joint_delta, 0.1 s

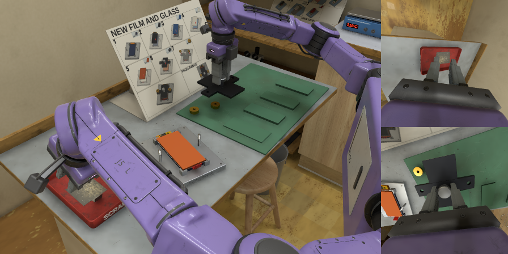R joints 95 62 104 96 -32 -140 -66, 506 -331 117, 0 0 -100, -43 -90 0, 31. L joints 118 43 71 77 -53 -78 -60, 672 237 158, 46 -20 -86, 79 -34 50, 26. Torso joints 682. Base. Camera 287 637 654, 25 -76 -59, -95 -31 0

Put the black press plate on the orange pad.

R527413469488499528594491 L502499501498503497500500 T497
